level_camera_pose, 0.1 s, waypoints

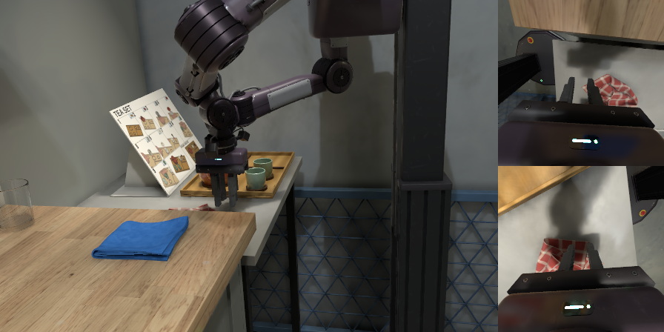R -86 464 1228, 1 100 0, 86 0 -52, 25. L -83 413 1068, 0 100 0, -97 0 24, 24. Base. Camera 515, -2 30 95, 100 7 0
R478616557501600500586500448025 L479603517500600500403500524024 B500500500

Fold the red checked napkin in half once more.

R477623555501600500577500436025 L479603517500600500403500525024
